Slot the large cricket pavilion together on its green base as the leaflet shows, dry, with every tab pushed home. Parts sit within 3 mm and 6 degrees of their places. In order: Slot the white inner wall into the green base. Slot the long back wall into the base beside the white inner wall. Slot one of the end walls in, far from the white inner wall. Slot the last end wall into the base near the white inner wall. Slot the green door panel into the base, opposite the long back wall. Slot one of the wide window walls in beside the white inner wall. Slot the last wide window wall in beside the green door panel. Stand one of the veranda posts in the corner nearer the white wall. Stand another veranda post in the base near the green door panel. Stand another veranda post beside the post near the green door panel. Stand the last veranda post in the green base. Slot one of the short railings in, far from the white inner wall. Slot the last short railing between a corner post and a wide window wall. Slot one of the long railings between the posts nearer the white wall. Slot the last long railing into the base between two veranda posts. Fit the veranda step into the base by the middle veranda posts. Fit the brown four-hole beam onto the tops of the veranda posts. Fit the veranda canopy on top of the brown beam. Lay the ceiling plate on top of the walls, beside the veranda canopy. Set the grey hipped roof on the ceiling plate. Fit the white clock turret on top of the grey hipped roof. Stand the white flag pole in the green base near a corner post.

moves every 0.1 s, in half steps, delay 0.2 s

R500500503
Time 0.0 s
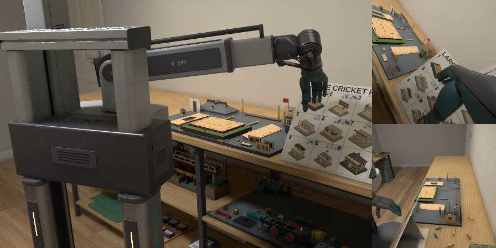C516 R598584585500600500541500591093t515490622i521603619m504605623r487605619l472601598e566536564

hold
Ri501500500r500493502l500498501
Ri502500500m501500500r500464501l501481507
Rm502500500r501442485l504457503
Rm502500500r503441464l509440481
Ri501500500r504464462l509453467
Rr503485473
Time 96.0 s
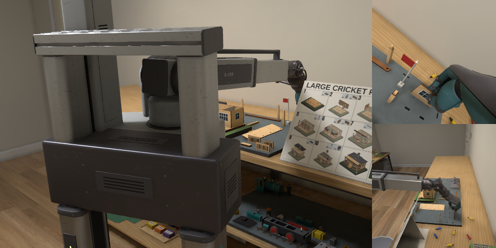C516 R623619689500600499574500567003t515537622i524555621m506556623r492531578l482532570e588565650

hold
Ri500501500
Ri500499500
Ri500495499
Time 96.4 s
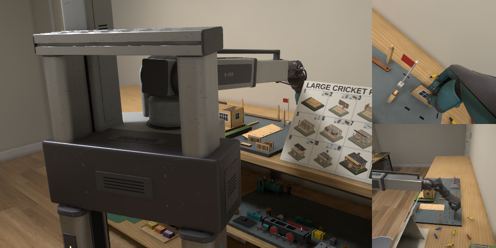C516 R623619689500600499574500567005t515537622i524558622m506556623r492531578l482532570e588565650

hold
Ri500495499
Rt500504499i499499500m500496499r500500499
Rt501510497i499498500m500494498r500499496l501500498
R500494500t501512496i499497499m499494497l501499496
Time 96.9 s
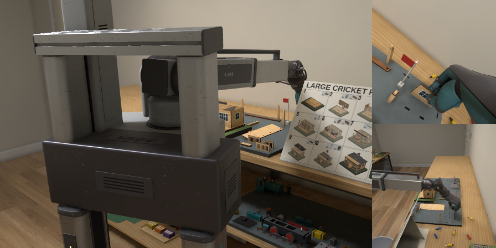C516 R623619689500600499574500567003t515537622i524554621m506556623r492531578l482532570e588565650

R500484500t501509497m499496498r500499496l502499496
R500472500i499496499m499495498r500499496l502499496
R500460500m500495498r500499496l501499496
R499438502r500499496l501499496
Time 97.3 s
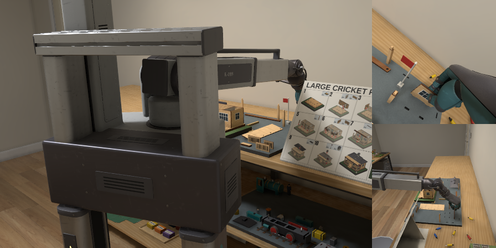C516 R623617689500600499574500567000t515539622i524554621m506554623r492530575l483531567e588564650

R490420503t501508497m500496498r500499496l501500497
R465422505r500499496
R437436507r500499496l500501498
R417456510
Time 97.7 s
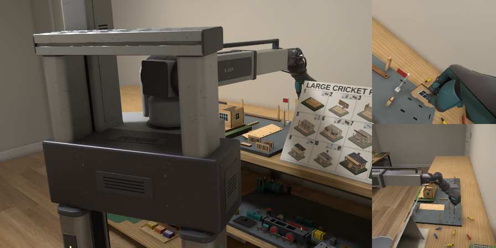C516 R622604690500600500575500567000t515539622i523554621m506554623r492529571l484530562e587553650

R402476514t501507497i500497499r500500497l500501499
R399484515500502500500r500500497
R399486512
R399486512r499501498
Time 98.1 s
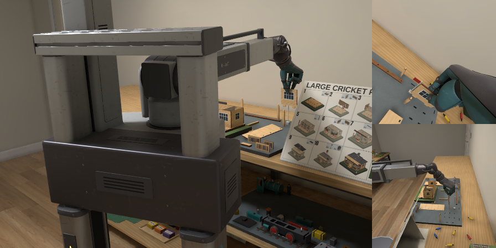C516 R604594692501600500575500567000t515539622i523554621m506554623r492528568l483531559e571544650

R398484513
R400484513500502500500
R400484513
R398486513
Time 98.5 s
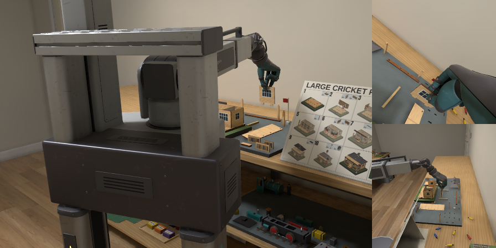C516 R582590694501600500575499566000t515539622i524554621m506554623r492529566l483531558e551541651

R398486513
R400484513499502502500
R400484513
R400484513
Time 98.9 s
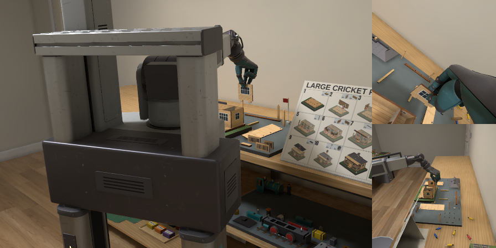C516 R559587697502600500576499565000t515539622i524554621m506554623r492529566l483531558e531539652

R400484513502500501500
R401486511
R403492512499502502500
R413520512499502502500
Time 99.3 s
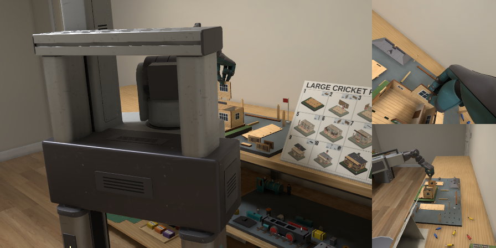C516 R536583700502600501577498564000t515539622i524554621m506554623r492529566l483531558e512536654

R433552509
R464576506
R490584503
R503576500
